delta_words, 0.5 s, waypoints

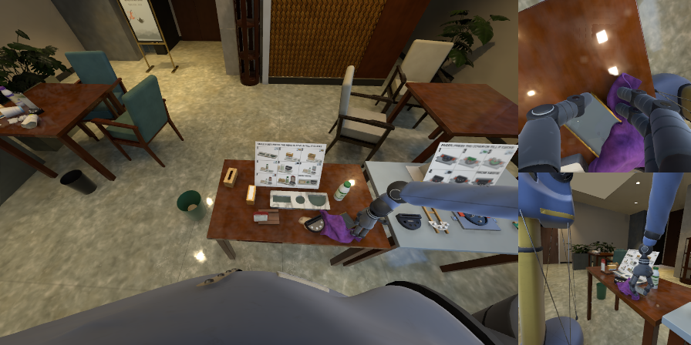R 534 955 330, 0 100 -2, -44 -2 -90, 40, tips 0 -32 177, 15 30 178, -15 31 178. Base. Camera 1743, 0 80 60, 100 1 0

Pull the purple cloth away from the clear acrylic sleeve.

R down 3 near 1 tipaway 0 close 15t500502500i500500500m500495499 B500500500
